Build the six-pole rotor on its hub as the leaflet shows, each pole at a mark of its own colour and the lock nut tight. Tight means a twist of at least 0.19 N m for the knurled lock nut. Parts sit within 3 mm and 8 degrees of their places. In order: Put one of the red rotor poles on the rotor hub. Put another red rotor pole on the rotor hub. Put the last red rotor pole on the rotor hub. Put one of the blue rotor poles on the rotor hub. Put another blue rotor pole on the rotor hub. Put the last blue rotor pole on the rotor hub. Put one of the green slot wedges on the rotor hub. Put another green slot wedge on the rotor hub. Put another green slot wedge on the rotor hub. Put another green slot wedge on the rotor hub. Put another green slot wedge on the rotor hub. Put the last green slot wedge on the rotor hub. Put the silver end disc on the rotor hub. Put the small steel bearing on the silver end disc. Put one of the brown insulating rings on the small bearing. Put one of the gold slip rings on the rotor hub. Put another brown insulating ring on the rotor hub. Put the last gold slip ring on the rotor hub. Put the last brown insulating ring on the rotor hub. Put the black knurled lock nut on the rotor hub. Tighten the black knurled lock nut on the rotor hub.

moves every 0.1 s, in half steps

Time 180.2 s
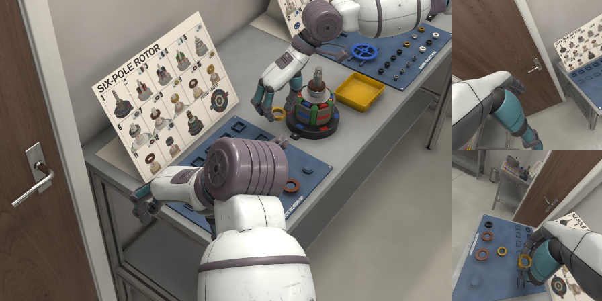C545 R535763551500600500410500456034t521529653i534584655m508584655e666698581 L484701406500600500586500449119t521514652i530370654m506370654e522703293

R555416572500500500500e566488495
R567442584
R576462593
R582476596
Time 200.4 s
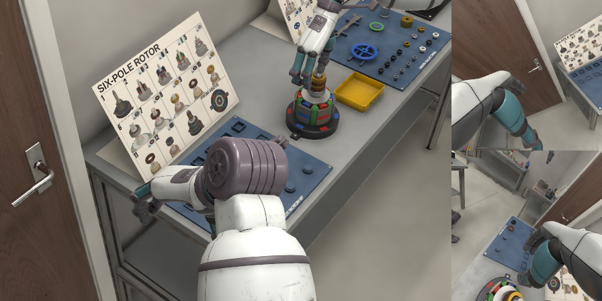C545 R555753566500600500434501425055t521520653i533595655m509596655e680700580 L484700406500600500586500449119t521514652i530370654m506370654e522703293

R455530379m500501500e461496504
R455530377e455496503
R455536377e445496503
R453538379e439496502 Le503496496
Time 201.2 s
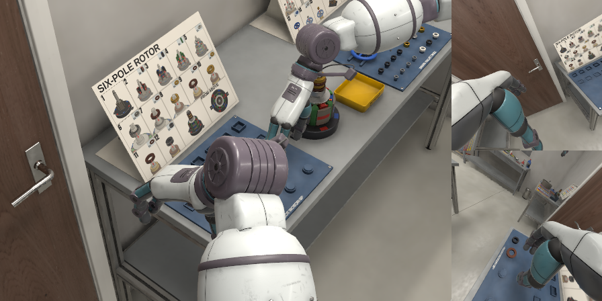C545 R537769520501600500434501425057t521519653i533597655m509597655e656698580 L484700406500600500586500449119t521514652i530370654m506370654e522702293

R462588411t500499500i500501500m500501500
R470600424
R480596450500500502500e445530491
R488584474e462526494
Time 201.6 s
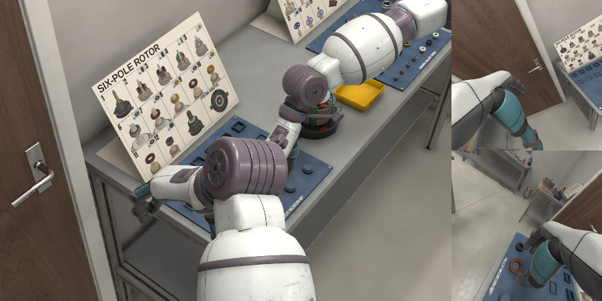C545 R531788504501600500434501425059t521519653i533598655m509598655e641703578 L484700406500600500586500449119t521514652i530370654m506370654e522702293

R493552491
R500526498
hold
hold
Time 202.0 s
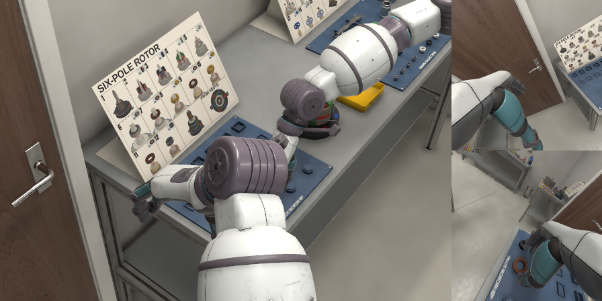C545 R530794503500600500434500425059t521519653i533598655m509598655e639706578 L484700406500600500586500449119t521514652i530370654m506370654e522702293

R500502500
hold
hold
R498502502
hold
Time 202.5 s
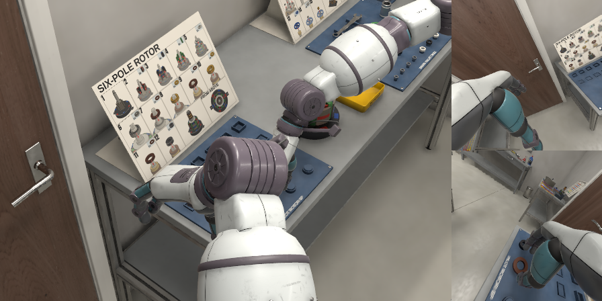C545 R530795503500600500434500425059t521519653i533598655m509598655e639706578 L484700406500600500586500449119t521514652i530370654m506370654e522702293

hold
hold
R500524502
R499546504t500502500i500498500m500497500
R500552502t500506500i500494500m500494500
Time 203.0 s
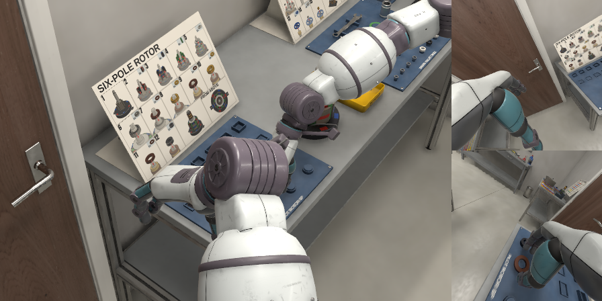C545 R530799504500600500434500425058t521519653i533597655m509597655e638708578 L484700406500600500586500449119t521514652i530370654m506370654e522702293

R498536500t500509500i500491500m500491500e492512499
R500520500t500511500i500494500m500494500
R500510500t500504500i500494500m500494500
R500504500t500501499i500498499m500498499
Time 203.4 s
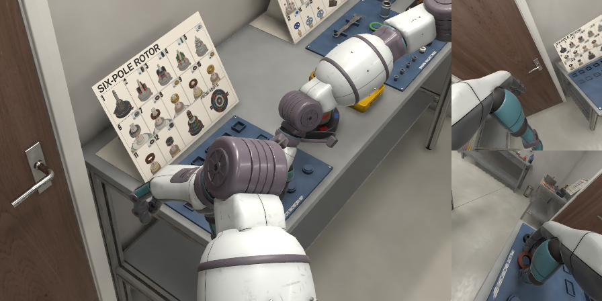C545 R530804504500600500434500425043t521527654i534590655m509590655e637710577 L484700406500600500586500449119t521514652i530370654m506370654e522702293

Rt501506498i500495499m499495498
Rt502514497i499493498m499494497
Rt502516497i499492499m499493498
Rt501516497m500493498
